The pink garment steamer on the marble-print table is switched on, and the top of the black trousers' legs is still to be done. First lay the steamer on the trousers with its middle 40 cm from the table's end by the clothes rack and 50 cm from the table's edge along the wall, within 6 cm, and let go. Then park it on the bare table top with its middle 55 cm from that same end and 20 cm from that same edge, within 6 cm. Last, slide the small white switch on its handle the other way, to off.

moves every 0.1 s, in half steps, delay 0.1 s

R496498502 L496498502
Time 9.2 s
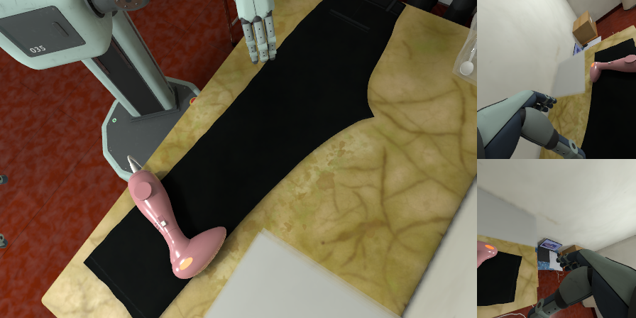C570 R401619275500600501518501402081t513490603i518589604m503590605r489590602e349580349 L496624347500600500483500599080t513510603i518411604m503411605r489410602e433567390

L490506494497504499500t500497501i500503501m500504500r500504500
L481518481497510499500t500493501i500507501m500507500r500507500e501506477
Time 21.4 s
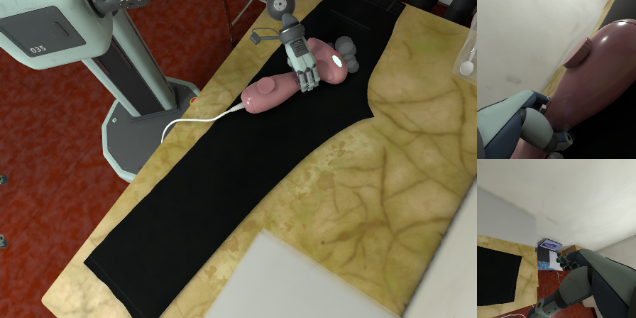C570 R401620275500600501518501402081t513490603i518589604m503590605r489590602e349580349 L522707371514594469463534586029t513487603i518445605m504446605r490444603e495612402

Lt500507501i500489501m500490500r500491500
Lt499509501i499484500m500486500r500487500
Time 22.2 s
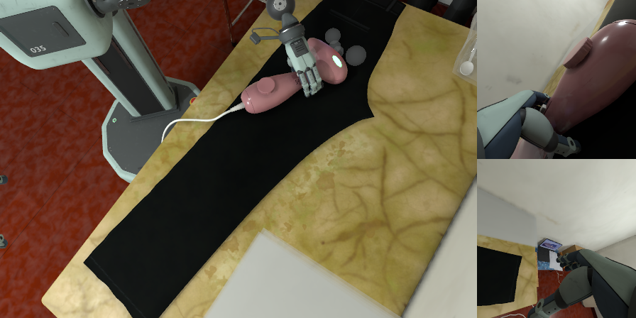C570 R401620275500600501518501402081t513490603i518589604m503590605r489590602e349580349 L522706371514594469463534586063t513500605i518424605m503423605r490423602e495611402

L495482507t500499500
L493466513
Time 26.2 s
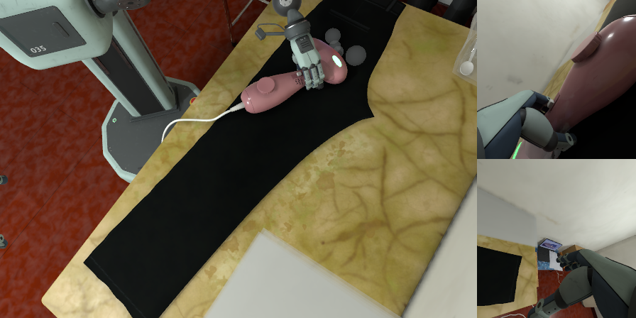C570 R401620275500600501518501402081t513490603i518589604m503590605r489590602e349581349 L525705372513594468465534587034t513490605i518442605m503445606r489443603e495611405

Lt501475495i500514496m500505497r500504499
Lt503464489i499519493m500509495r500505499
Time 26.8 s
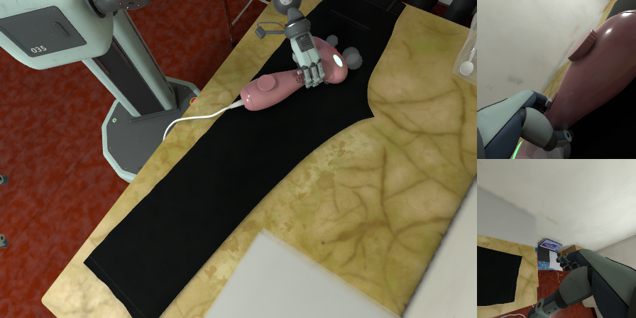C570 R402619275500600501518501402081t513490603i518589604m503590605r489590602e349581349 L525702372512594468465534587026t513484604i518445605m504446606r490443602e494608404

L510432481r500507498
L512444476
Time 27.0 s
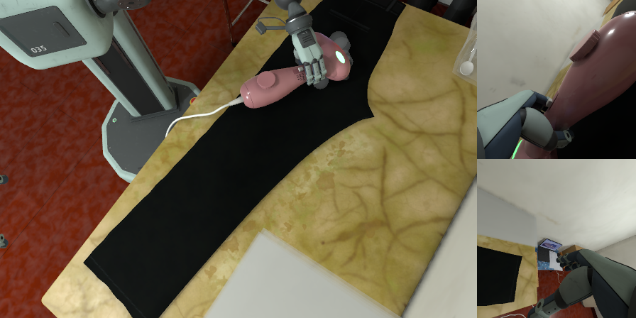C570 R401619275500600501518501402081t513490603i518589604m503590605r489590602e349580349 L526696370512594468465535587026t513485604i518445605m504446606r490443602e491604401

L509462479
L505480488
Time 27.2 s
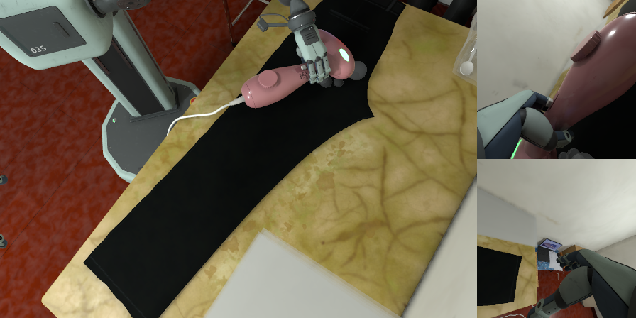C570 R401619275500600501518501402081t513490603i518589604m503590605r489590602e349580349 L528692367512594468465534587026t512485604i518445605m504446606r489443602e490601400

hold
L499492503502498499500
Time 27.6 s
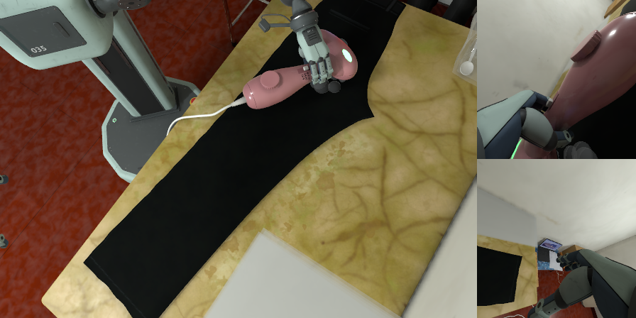C570 R402619275500600501518501402081t513490603i518589604m503590605r489590602e349580349 L528692367513594468465534587026t512485604i518446605m504446606r489443602e489600399

hold
hold
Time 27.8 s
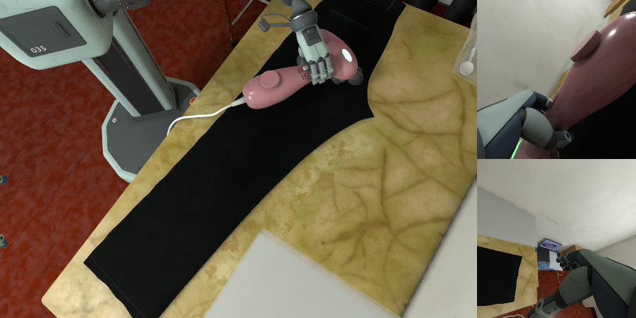C570 R401619275500600501518501402081t513490603i518589604m503590605r489590602e349580349 L528692367513594468465534587026t512485604i518446605m504446606r489443602e489600399

L510494484500496500500e502504486
L522494461500494500500e502508465
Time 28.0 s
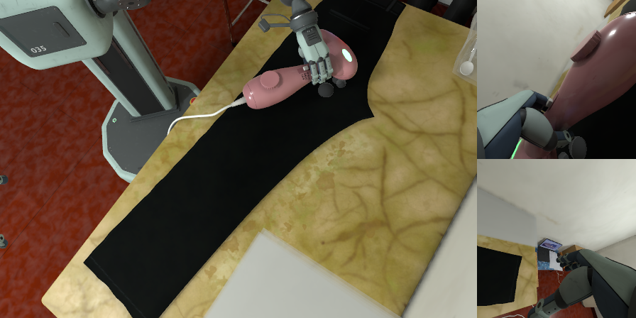C570 R401619275500600501518501402081t513490603i518589604m503590605r489590602e349580349 L529692366513594468464534587026t512485604i518446605m504446606r489443602e489600398

L539494432502492499500
L547498414502488499500t505466488
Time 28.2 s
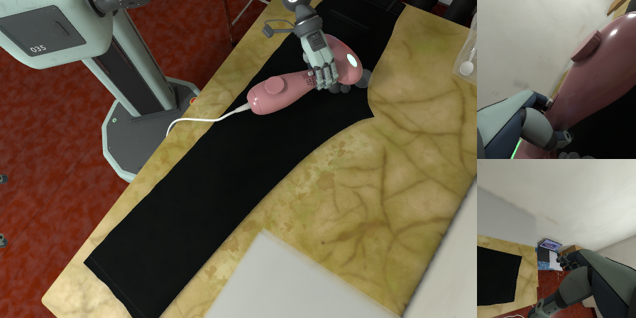C570 R402619275500600501518501402081t513490603i518589604m503590605r489590602e349580349 L533692359513594469462534586026t512485604i518446605m504446606r489443602e489601394

L554494404501486497500
L554494406502486499500
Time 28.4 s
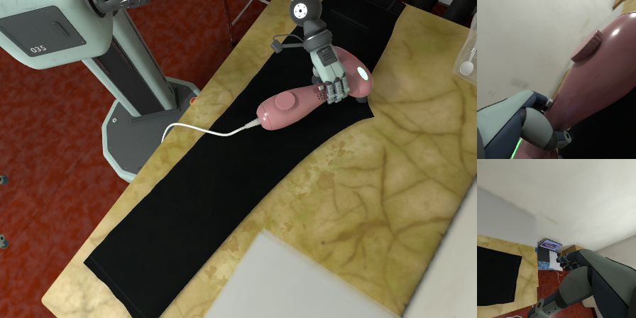C570 R402620275500600501518501402081t513490603i518589604m503590605r489590602e349580349 L539693348515594470459534584026t512485604i518446605m504446606r489443602e489602390

L556494405500486500500
L555494403499484498500
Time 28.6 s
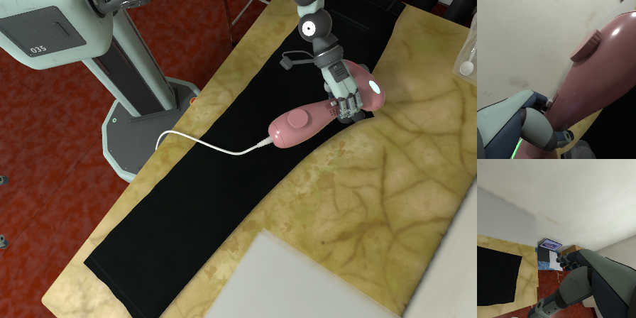C570 R402619275500600501518501402081t513490603i518589604m503590605r489590602e348580349 L545693338516594470455534583026t512485604i518446605m504446606r489443602e489604386

L554494404501484497500t506467489
L554492401501486497500
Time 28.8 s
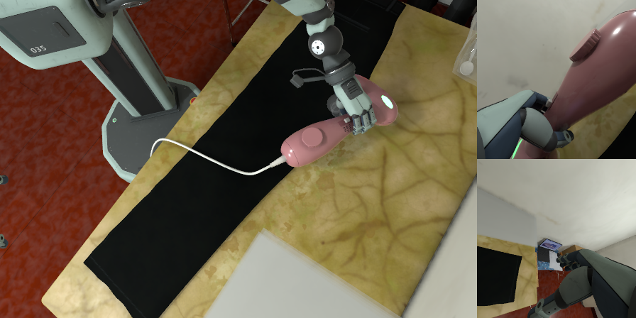C570 R402619275500600501518501402081t513490603i518589604m503590605r489590602e348580349 L549693330517594471452534581026t512485604i518446605m504446606r489443602e489605384

L554494406502486499500
L555498408499486498500
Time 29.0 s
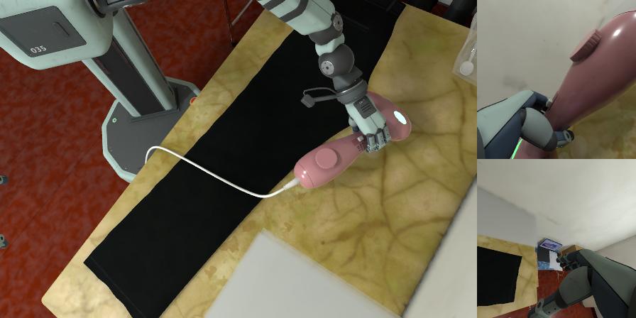C570 R402620275500600501518501402081t513490603i518589604m503590605r489590602e348580349 L555694320518594472449534579026t512485604i518446605m504446606r489443602e490609379

L550512415499486498500
L540530429501488497500
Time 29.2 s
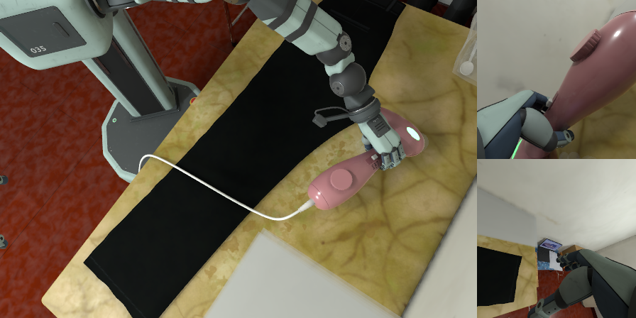C570 R402619275500600501518501402081t513490603i518589604m503590605r489590602e348580349 L563695307520594472444534576026t512485604i518446605m504446606r489443602e491621372

L522544461
L506546490
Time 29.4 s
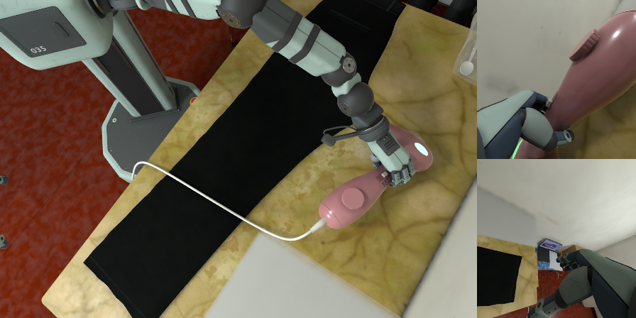C570 R402620275500600501518501402081t513490603i518589604m503590605r489590602e348580349 L566701302521594473443534575026t513485604i518446605m504446606r489443602e491630368

L498536505
L497520506
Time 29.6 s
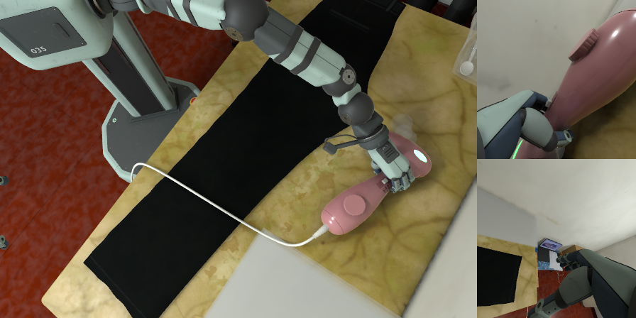C570 R402620275500600501518501402081t513490603i518589604m503590605r489590602e348580349 L566705302521594473442534575026t513485604i518446605m504446606r489443602e491633368

L496504505500498500500
hold
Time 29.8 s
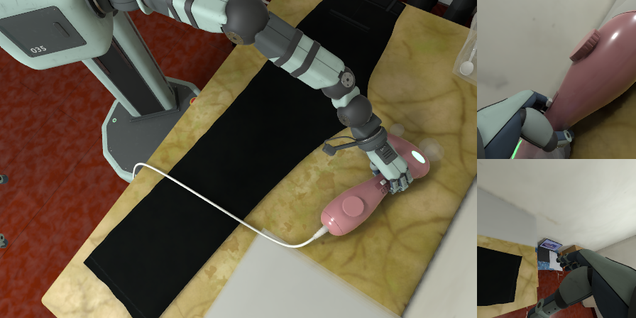C570 R401619275500600501518501402081t513490603i518589604m503590605r489590602e348580349 L566707302521594473443535574026t513485604i518446605m504446606r490443602e491636368

hold
hold
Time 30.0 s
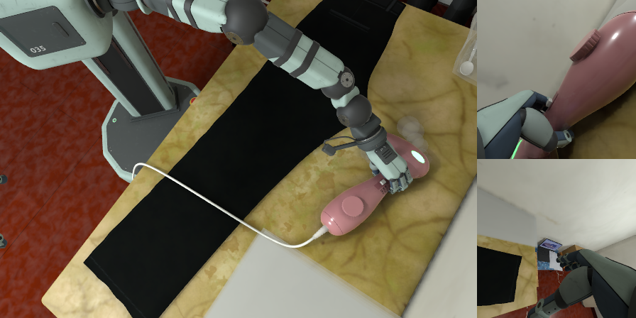C570 R401619275500600501518501402081t513490603i518589604m503590605r489590602e348580349 L566707302521594473442535574026t513485604i518446605m504446606r490443602e491636368

hold
L497500504
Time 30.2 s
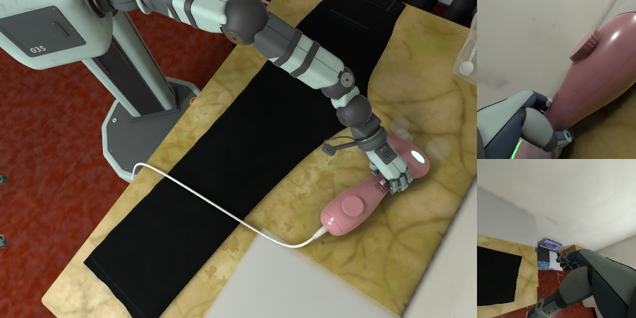C570 R401619275500600501518501402081t513490603i518589604m503590605r489590602e348580349 L566707302521594473442535574026t513485604i518446605m504446606r490443602e491636368

L497504504t505474494i499515495m500509496r500505498
Lt501491499i499505499m500503499r500502500
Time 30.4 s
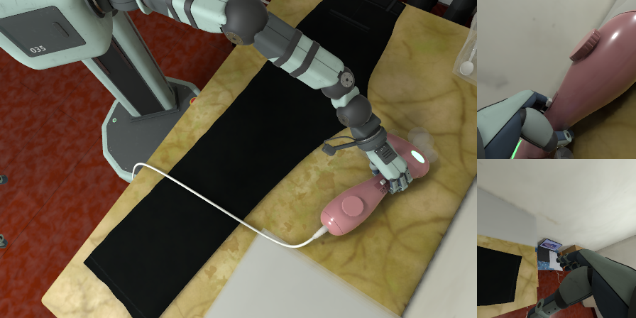C570 R401619275500600501518501402081t513490603i518589604m503590605r489590602e349580349 L566707302521594473442535574026t513485604i518446605m504446606r489444602e491637368

Lt500501500i500499500m500499500r500499500
L498502501500500500500
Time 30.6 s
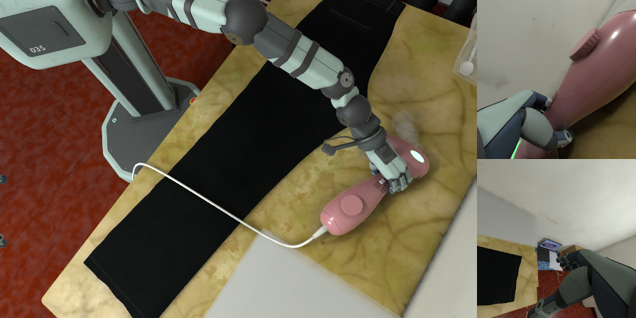C570 R401619275500600501518501402081t513490603i518589604m503590605r489590602e349580349 L566707302521594473442534574028t513486604i518445605m504446606r489443603e491637368

Lt500501500m500499500r500499500
Li500499500m500498500r500498500
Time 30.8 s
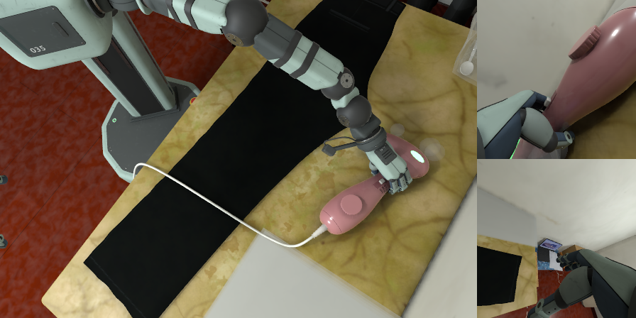C570 R401620275500600501518501402081t513490603i518589604m503590605r489590602e349580349 L566708302521594473442534574029t513487604i518444605m504446606r489443602e491638368

Lt500503500i500497500m500496500r500496500
Lt500506500i500491500m500492500r500492500
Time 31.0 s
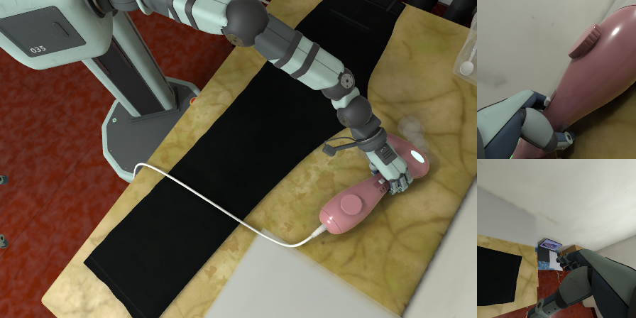C570 R401620275500600501518501402081t513490603i518589604m503590605r489590602e349580349 L566708302521594473442534574031t513488604i518443605m504444606r489441602e491638368

Lt500509500i500488500m500487500r500490500
Lt500510501i500487500m499486500r500489500
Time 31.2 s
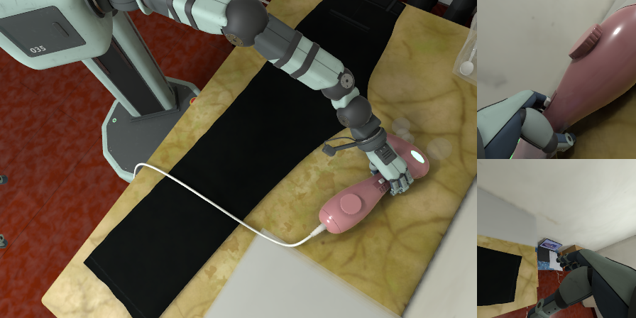C570 R401619275500600501518501402081t513490603i518589604m503590605r489590602e349580349 L566708302521594473442534574043t513492604i518437605m504437606r489435602e491638368

Lt500509501i500488500m499487500r500489500
Lt500508500i499491500m499491499r500491500
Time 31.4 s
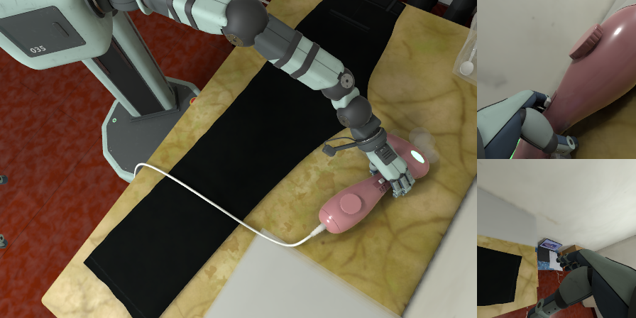C570 R401619275500600501518501402081t513490603i518589604m503590605r489590602e349580349 L566708302521594473442535574055t513497605i518429605m504428606r489428603e491638368

Lt500507500
Lt500507499
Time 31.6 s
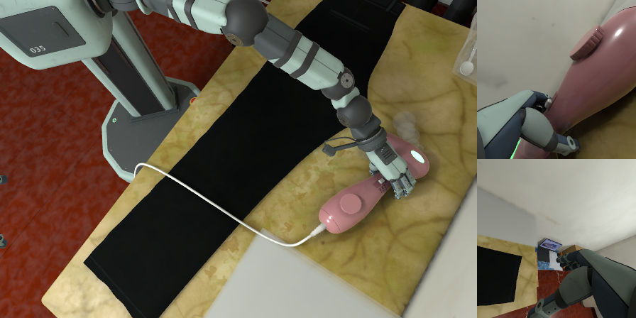C570 R401619275500600501518501402081t513490603i518589604m503590605r489590602e349580349 L566707302521594473442534574063t513499605i518424605m503424605r489423603e491638368

L496498505
L491484509t500506499
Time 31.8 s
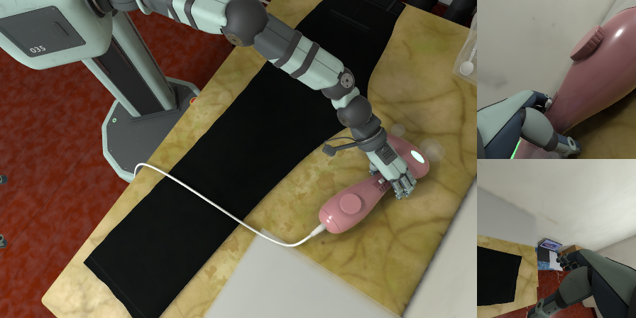C570 R401619275500600501518501402081t513490603i518589604m503590605r489590602e349580349 L566707302521594473442534574064t513501605i517424605m503423605r489423603e491638368

L488466515
L480442522497502504500t500499500
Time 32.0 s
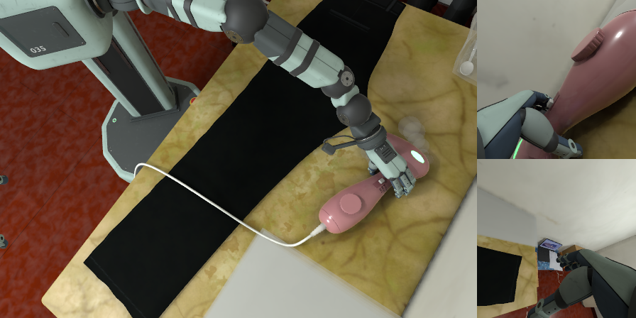C570 R402620275500600501518501402081t513490603i518589604m503590605r489590602e349580349 L565705303521594473442534574069t513505604i517424605m503423605r489423602e491632368

L472430528493504508500t500496500
L467446528490506515500t500494500
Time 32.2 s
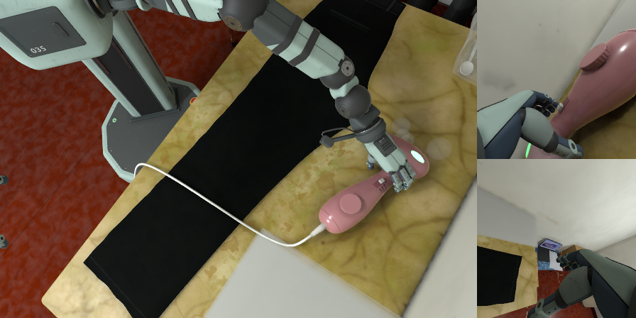C570 R401619275500600501518501402081t513490603i518589604m503590605r489590602e349580349 L562698306518594470442534574067t513503604i517424605m503423605r489423602e491624371

L467474527485508519500t500495500
L473492521487508518500
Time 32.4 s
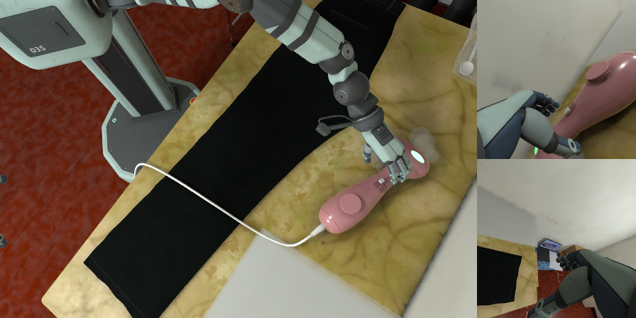C570 R401619275500600501518501402081t513490603i518589604m503590605r489590602e349580349 L559694308511593465442534574064t513500604i517424605m503423605r489423602e492620375

L481496512490506515500
L489496506
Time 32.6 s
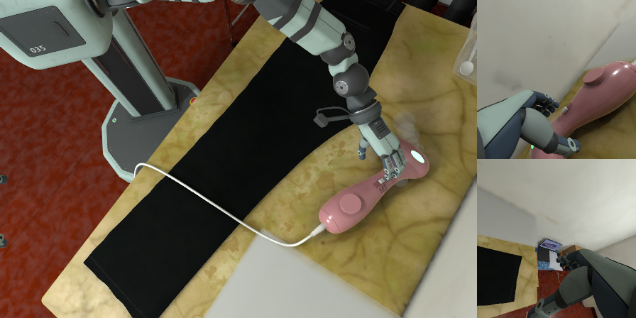C570 R402619275500600501518501402081t513490603i518589604m503590605r489590602e349580349 L557694309506592463442534574063t513499604i517424605m503423605r489423602e493620377

hold
hold
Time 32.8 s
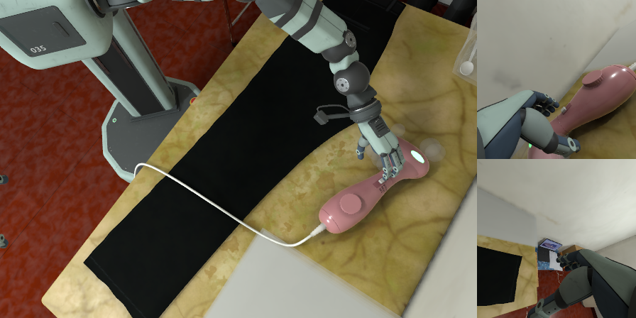C570 R401619275500600501518501402081t513490603i518589604m503590605r489590602e349580349 L557694310504592461442534574062t513499604i517424605m503423605r489423602e494620379

hold
L496502502500506500500
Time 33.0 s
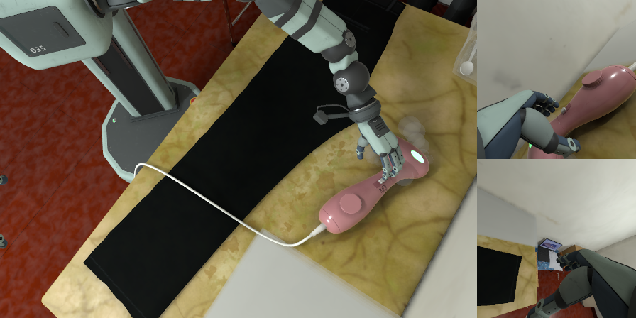C570 R401619275500600501518501402081t513490603i518589604m503590605r489590602e349580349 L557694309504592461442534574062t513499604i517424605m503423605r489423602e494620379

L496508505500512500500
L498514505
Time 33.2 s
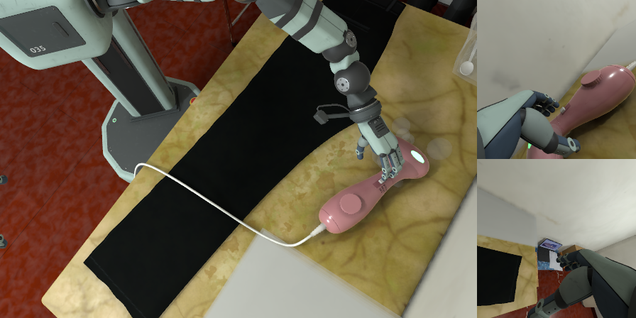C570 R401619275500600501518501402081t513490603i518589604m503590605r489590602e349580349 L556695310503592461445534576062t513499604i517424605m503423605r489423602e494622379

L498514505
L496510502
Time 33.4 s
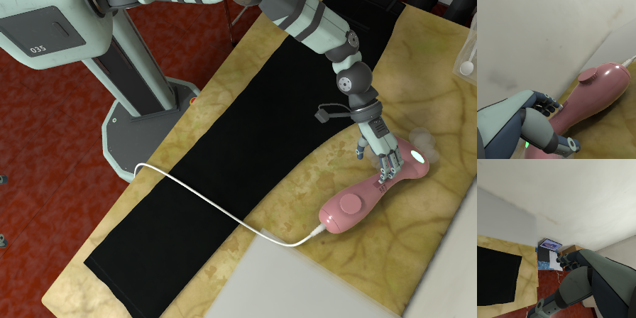C570 R402619275500600501518501402081t513490603i518589604m503590605r489590602e349580349 L557697310502592461446534577063t513499604i517423605m503423605r489423602e495624379

L496508500
L490506498
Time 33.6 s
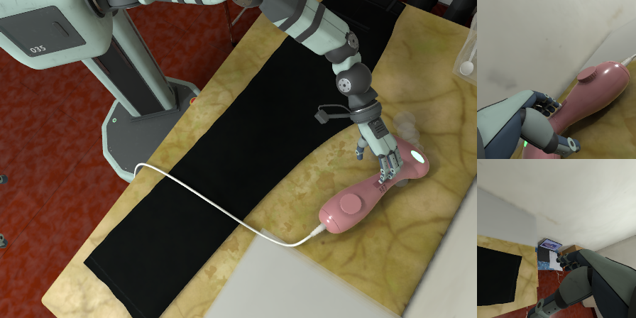C570 R401619275500600501518501402081t513490603i518589604m503590605r489590602e349580349 L556697310503592460446535577063t513499604i517422605m503423605r489423602e495625379

L486506494i501501500
L482504491
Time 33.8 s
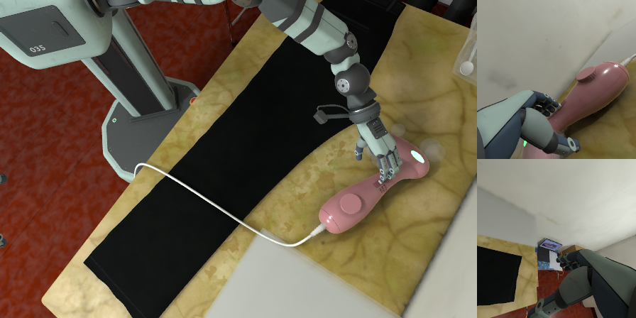C570 R401619275500600501518501402081t513490603i518589604m503590605r489590602e349580349 L555697309503592460446535576064t513499604i517421605m503423605r489423602e495624379

L482504491i501503500
L481504490
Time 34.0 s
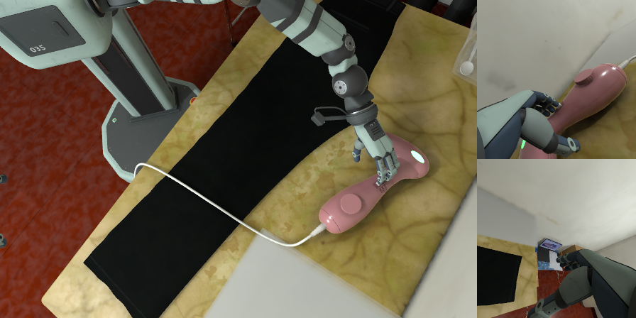C570 R401619275500600501518501402081t513490603i518589604m503590605r489590602e349580349 L554697308503591460446535576064t513499604i518421605m503423605r489423602e494623378

L482502491i501504501
L486482496
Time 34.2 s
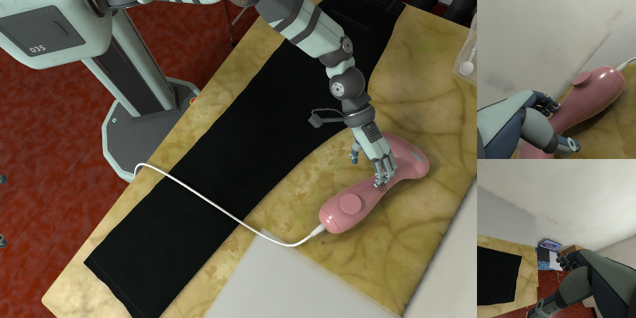C570 R401619275500600501518501402081t513490603i518589604m503590605r489590602e349580349 L553697307503592460446535576064t513499604i517421605m503423605r489423602e494622377

L492460497i501505501
L496462500
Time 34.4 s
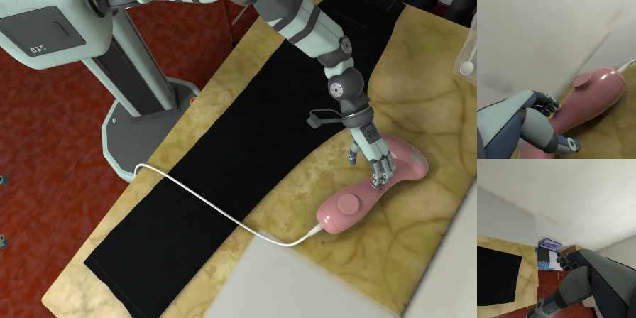C570 R402620275500600501518501402081t513490603i518589604m503590605r489590602e349580349 L552694307502592461446534577062t513499604i518425606m503423605r489423602e493619377

Li499499500
hold
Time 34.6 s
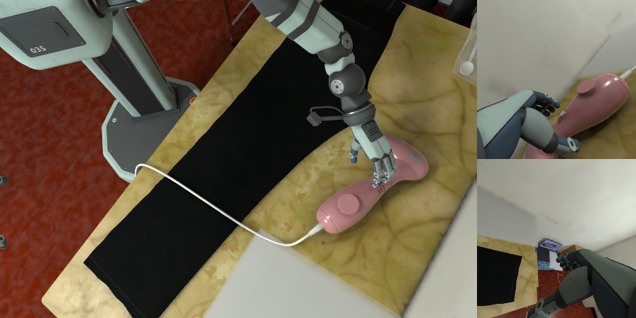C570 R401619275500600501518501402081t513490603i518589604m503590605r489590602e349580349 L552692307502592461446534577062t513499604i518425606m503423605r489423602e492617378

hold
L498498501
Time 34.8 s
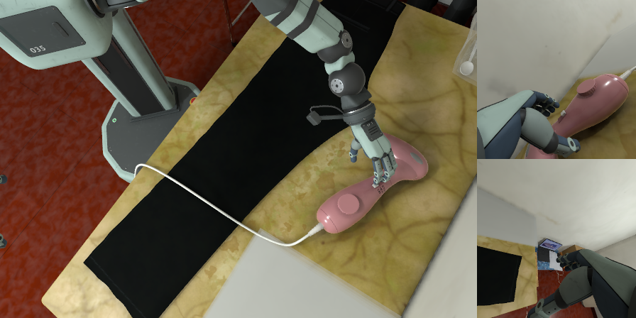C570 R401619275500600501518501402081t513490603i518589604m503590605r489590602e349580349 L552692307502592461446534577062t513499604i517424606m503423605r489423602e492617378

hold
hold
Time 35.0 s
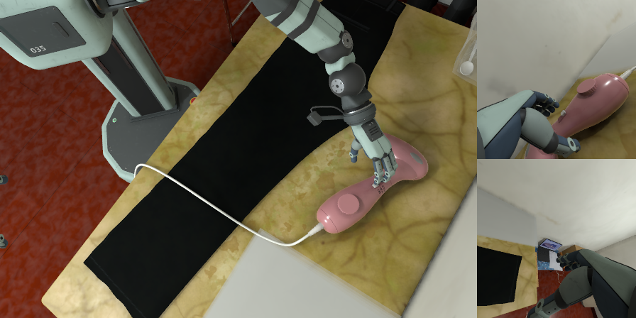C570 R402619275500600501518501402081t513490603i518589604m503590605r489590602e349580349 L552692307502592461446534577062t513499604i517424606m503423605r489423602e492617378

L496496500
hold
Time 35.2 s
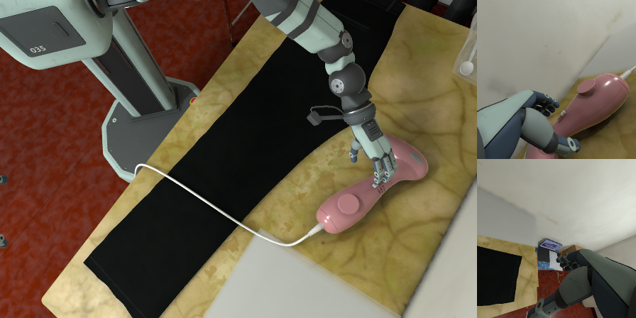C570 R401619275500600501518501402081t513490603i518589604m503590605r489590602e349580349 L552692307502592461446534577062t513499604i517424606m503423605r489423602e492617378

hold
hold
L496480505t500503500i500496499m500497500r500497500
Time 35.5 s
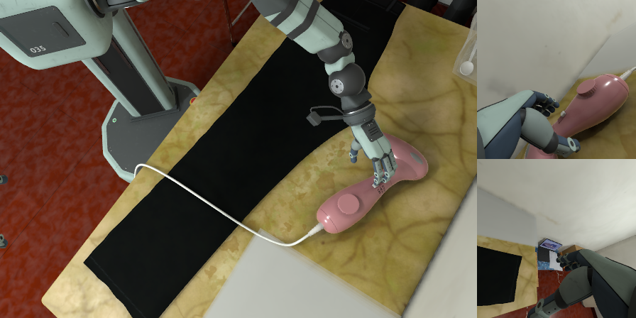C570 R401619275500600501518501402081t513490603i518589604m503590605r489590602e349580349 L552692306502592461446534577062t513499604i517424606m503423605r489423602e492617378

L491460509t500506500i500493499m500493500r500494500
L481434515t500508500i500492500m500492500r500492500
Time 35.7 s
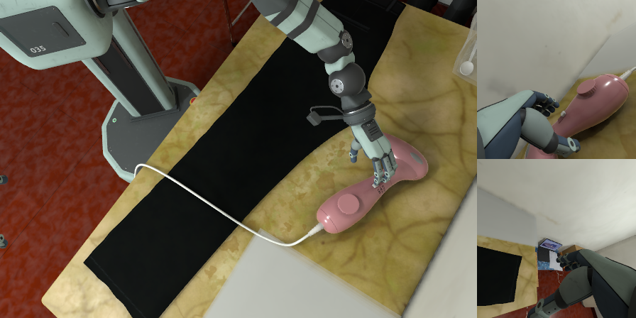C570 R402619275500600501518501402081t513490603i518589604m503590605r489590602e349580349 L552691307502592461446534577063t513499604i517423605m503423605r489422603e492616378

L469420523i500494500
L458416531
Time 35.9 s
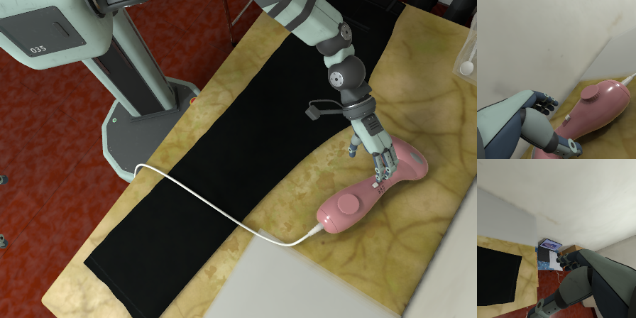C570 R402619275500600501518501402081t513490603i518589604m503590605r489590602e349580349 L549683308502592461446534577077t513506604i517416605m503416605r489416603e489606380

L449424540e462422536
L445432545e457426534
